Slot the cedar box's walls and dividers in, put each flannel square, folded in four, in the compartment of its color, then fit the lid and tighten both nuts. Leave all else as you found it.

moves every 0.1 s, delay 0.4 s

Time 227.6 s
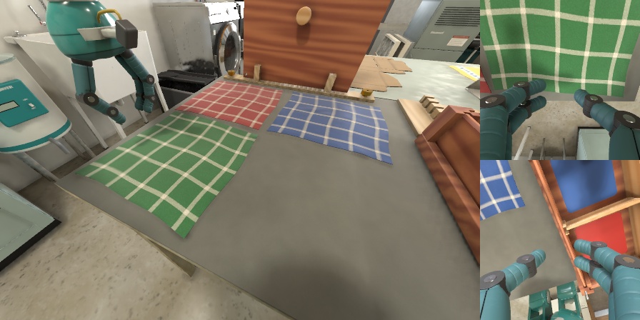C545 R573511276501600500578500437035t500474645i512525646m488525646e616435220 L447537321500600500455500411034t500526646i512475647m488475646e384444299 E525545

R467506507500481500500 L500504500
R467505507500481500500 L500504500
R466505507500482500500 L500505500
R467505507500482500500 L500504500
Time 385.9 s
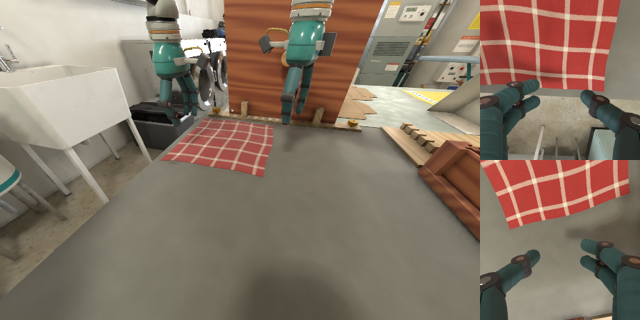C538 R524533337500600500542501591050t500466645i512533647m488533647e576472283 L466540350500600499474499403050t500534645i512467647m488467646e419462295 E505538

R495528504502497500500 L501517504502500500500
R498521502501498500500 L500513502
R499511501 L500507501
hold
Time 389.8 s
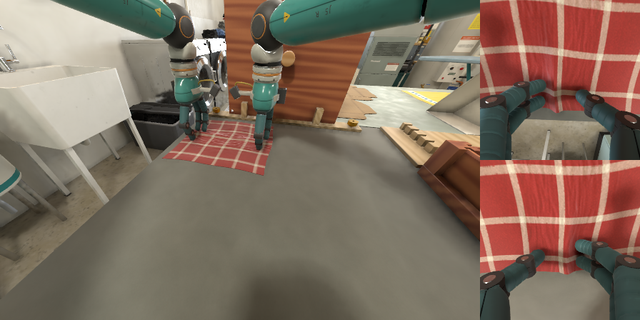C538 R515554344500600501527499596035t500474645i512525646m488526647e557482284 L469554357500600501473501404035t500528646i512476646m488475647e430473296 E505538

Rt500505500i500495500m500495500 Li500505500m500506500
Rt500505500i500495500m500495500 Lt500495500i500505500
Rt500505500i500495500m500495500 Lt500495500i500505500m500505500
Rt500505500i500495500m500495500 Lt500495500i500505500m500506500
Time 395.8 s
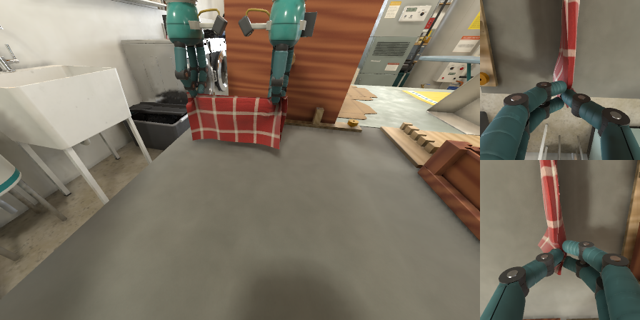C538 R522523338499600500526500597000t500495645i512511646m488509647e574466284 L476523351500600499474499403000t500511644i512500645m488498646e426454296 E505538

R519499490 L519500490
R519499490 L519501490
R519500490 L519501490
R520500490 L519500490
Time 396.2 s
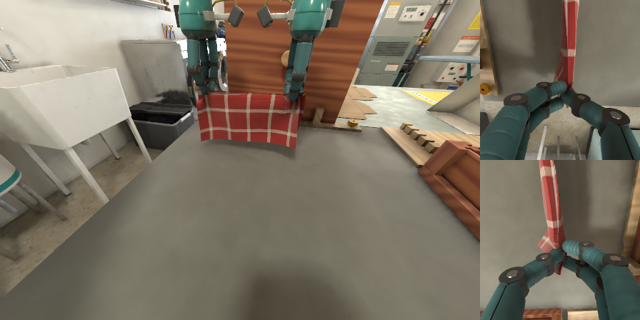C538 R530521334499600500526500597000t500495645i512511646m488509647e583465282 L484521346499600499475499403000t500511644i512500645m488498646e429453297 E505538

R520500491 L519499491
R519500492 L519499491
R518500492 L518500491
R516500493 L516500493
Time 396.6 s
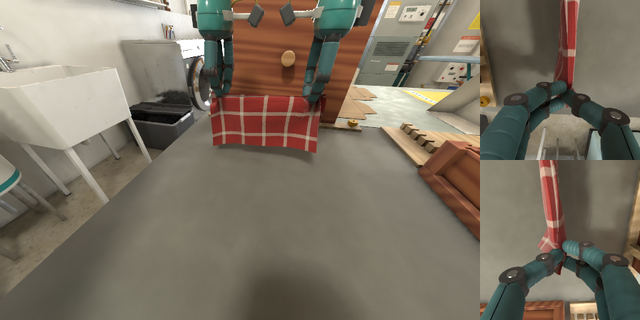C538 R539521329499600500526500597000t500495645i512511646m488509647e593465278 L492521341499600499475499403000t500511644i512500645m488498646e433453297 E505538

R512500495 L512500494e510496499
R509500496 L508500496e507496499
Le503498500
R501502499
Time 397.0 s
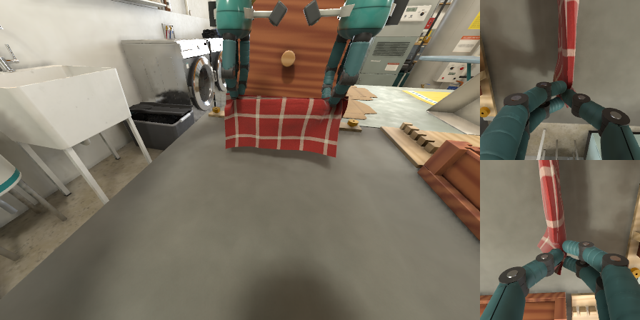C538 R546521326499600500526500597000t500495645i512511646m488509647e600465274 L500521338499600499474499403000t500511644i512500645m488498646e438453297 E505538

R500500500
hold
hold
hold
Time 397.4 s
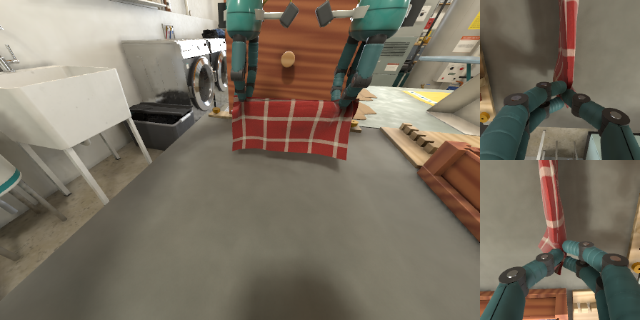C538 R549522325499600500526501597000t500495645i512511646m488509647e602465273 L502522337499600499475499403000t500511644i512500645m488498646e440452297 E505538

L500500500
hold
hold
hold
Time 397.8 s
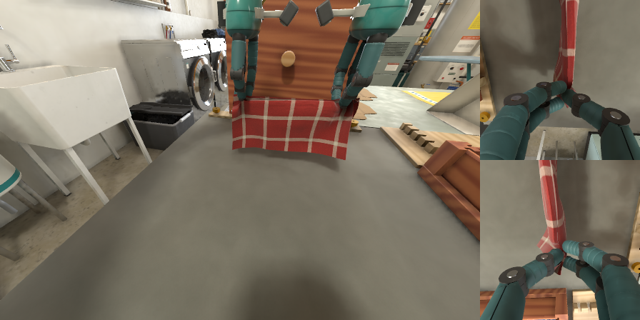C538 R549521325499600500526500597000t500495645i512511646m488509647e602465273 L502521337500600499475499403000t500511644i512500645m488498646e440452297 E505538

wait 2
R499503496 L499503496
R498506491 L498506491
R497509487 L497509486
R496510484 L496511484
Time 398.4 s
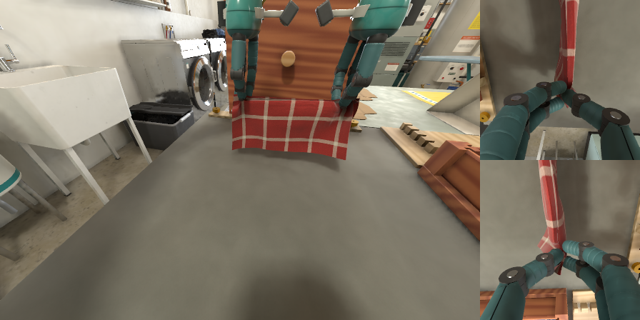C538 R549521325499600500526501597000t500495645i512511646m488509647e602465273 L502521337500600499475499403000t500511644i512500645m488498646e440452297 E505538

R496512483 L495512483
R495513483 L495513483
R495513483 L495512483
R496513483 L496512483
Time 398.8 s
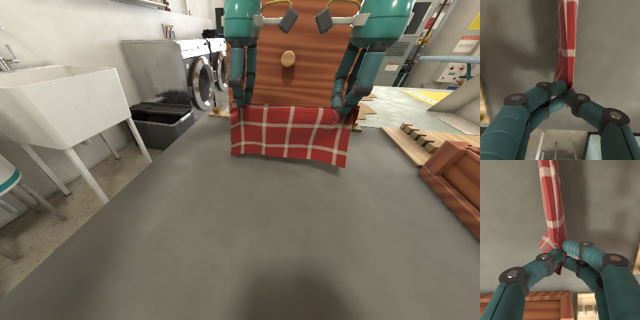C538 R547525319499600500526500597000t500495645i512511646m488509647e604467271 L501525331500600500475499403000t500511644i512500645m488498646e436452297 E505538

R496512483 L496512484
R495512482 L496513484
R495512483 L496513483
R496512484 L496512483
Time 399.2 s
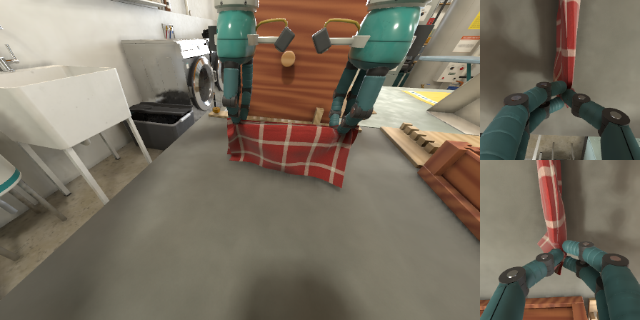C538 R545530312499600500526500597000t500495645i512511646m488509647e606470269 L499530324500600500474500403000t500511644i512500645m488498646e432454297 E505538

R497512483 L496512484
R498512483 L497512484
R497513483 L497513483
R496513483 L495513484
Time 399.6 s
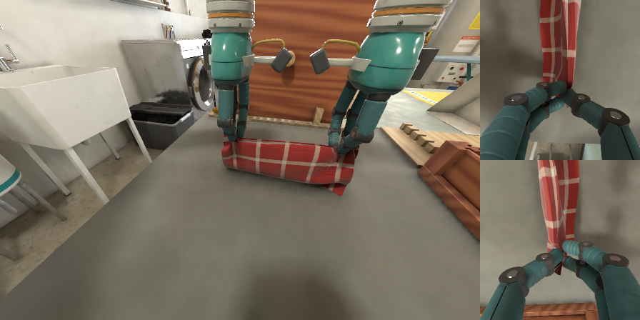C538 R543536305499600500526500597000t500495645i512511646m488509647e608473267 L497536316499600499474499403000t500511644i512500645m488498646e428456297 E505538

R495513484 L495513484
R496513484 L495513483
R496512484 L495512482
R496512484 L496512482
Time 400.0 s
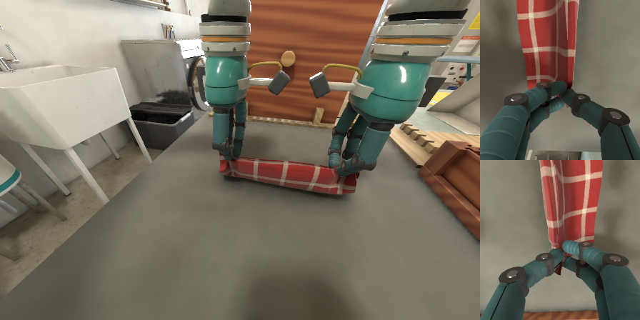C538 R542541297499600500526500597000t500495645i512511646m488509647e609476266 L496541309500600499475499403000t500511644i512500645m488498646e426458296 E505538

R495512484 L496512483
R495512483 L496512483
R496511484 L496510486
R497509486 L497509488
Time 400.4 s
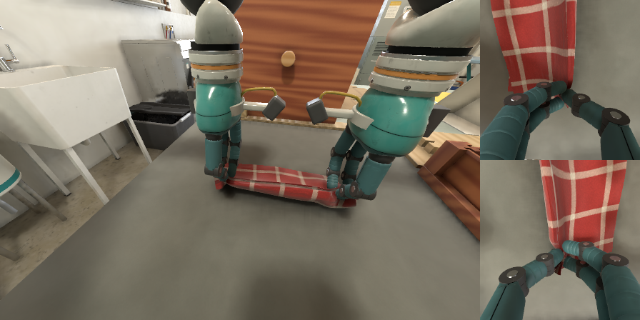C538 R540547290499600500526500597000t500495645i512511646m488509647e609480264 L494547302500600500475500403000t500511644i512500645m488498646e424461296 E505538

R498506490 L498507490
R498505493 L499505492
R499503496 L500503496
L500501499
